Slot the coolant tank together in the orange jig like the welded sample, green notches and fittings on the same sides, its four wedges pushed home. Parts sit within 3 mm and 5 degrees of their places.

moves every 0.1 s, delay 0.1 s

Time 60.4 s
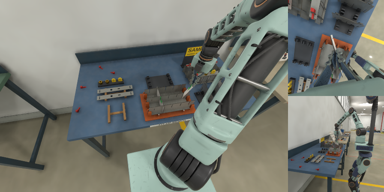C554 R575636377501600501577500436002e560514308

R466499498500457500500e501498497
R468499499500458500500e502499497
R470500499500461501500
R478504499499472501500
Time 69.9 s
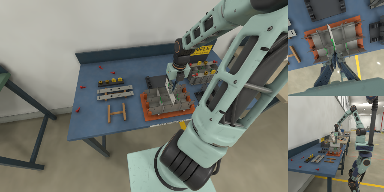C554 R543639366500600501598500518002e553508302

R500515500
R500519500
R500519500
R500517500
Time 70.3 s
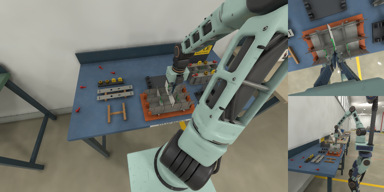C554 R543647366499600500598501518002e555512308

R500518500
R500520499
R500519499
R500514499
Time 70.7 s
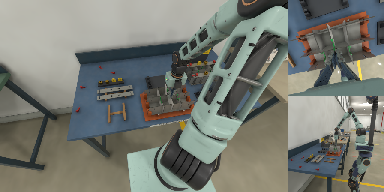C554 R543654366499600501598501518002e556515312

R500508499
hold
hold
R500500499500500500510
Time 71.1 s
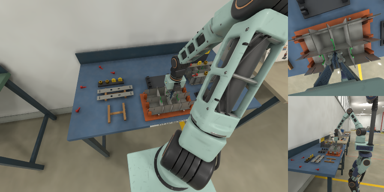C554 R543658366499600501598501518002e557517315

hold
hold
hold
R500494500
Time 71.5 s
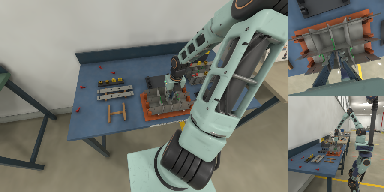C554 R543658366499600501598500518016e557517316

R500483500
R508476502500500500504
R522476506e511494482
R537483511
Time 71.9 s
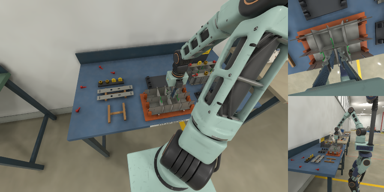C554 R546651366500600501598500518018e557514311

R551492514
R556499516
R558501517
R558501516500500499500
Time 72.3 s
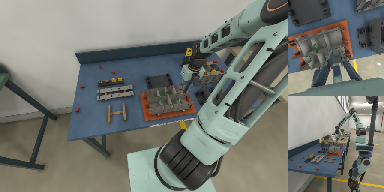C554 R568647372499600501598501518020e566516308

R559501515e527518502
R558502516e527521503
R559503516e526523505
R554504515e522523506
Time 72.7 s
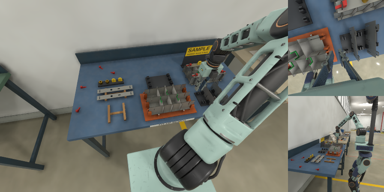C554 R594648379499600500598501518020e578525309

R549505514e519523506
R535509510e514519506
R519513506501500498500e509514505
R507512503e503507503
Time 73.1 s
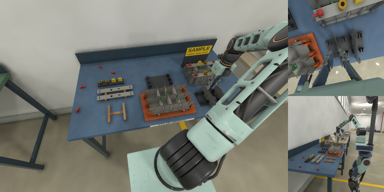C554 R613651383499600500598501518020e587536312

hold
hold
hold
hold
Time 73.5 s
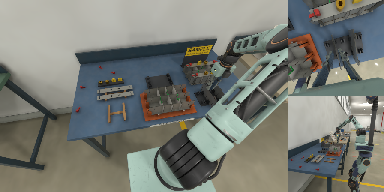C554 R614653384501600501598499518020e588537313

hold
R500511500
R500522500
R500525500
R500520501
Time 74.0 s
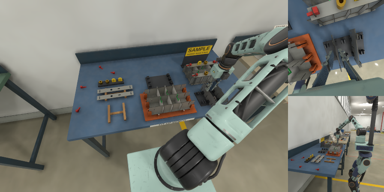C554 R614658384501600501598499518020e589539314

R499512500
R500504500500500500500
hold
R500499500500500500480
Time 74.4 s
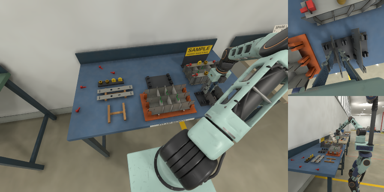C554 R614663384501600501598499518020e590542316

hold
hold
hold
hold
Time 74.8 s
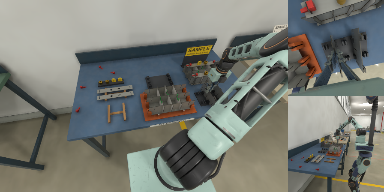C554 R614663384501600501598499518002e590542316

hold
hold
hold
R500488500
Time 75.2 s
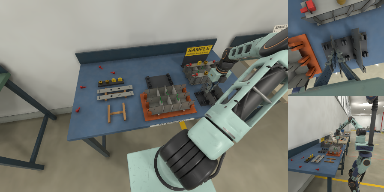C554 R614663384501600501598499518002e590542316

R499475500
R492463499
R481460497
R464463494
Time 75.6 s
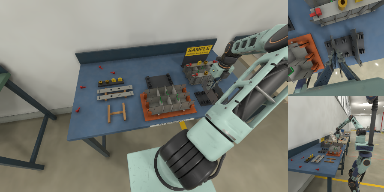C554 R611652384501600501598499518002e587537313

R450472491e476469488
R443476491e474471489
R442477491e472473490
R442483491e473478493
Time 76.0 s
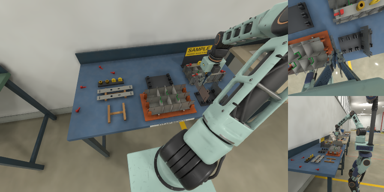C554 R589640380501600502598498518002e577523308

R439491490
R439497490
R439498490
R439499490
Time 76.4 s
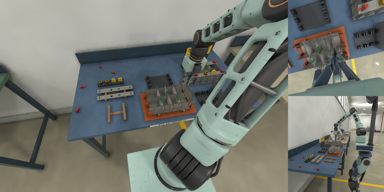C554 R563637376501600501598499518002e564514306

R438499490
R438499490e478494502
R438499489
R443499490
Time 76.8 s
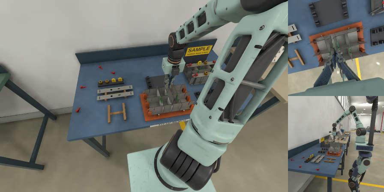C554 R535636372501600501598499518002e552510306

R447500492
R463504494
R478508496
R491506499
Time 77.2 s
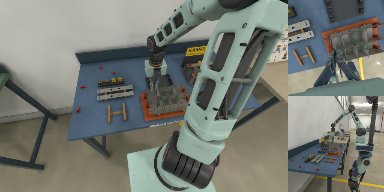C554 R515638369501600501598499518002e544509309

R498501500
hold
hold
hold
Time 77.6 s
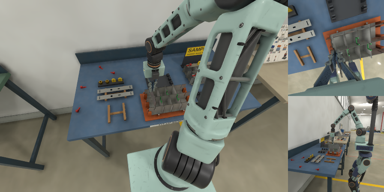C554 R514639369500600501598500518002e543510310

R500503500500500501500
R500508500
R500515500
R500519500
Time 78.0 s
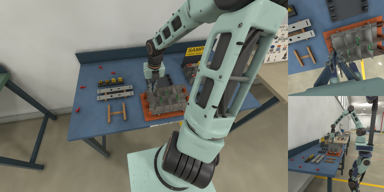C554 R514642369499600501598501518002e543510311

R500519500
R500518500
R500518499e503510514
R500520500e502511514
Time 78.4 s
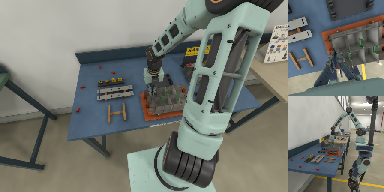C554 R514650369499600501598501518002e543514317

R500518500
R500515499
R500507499
hold
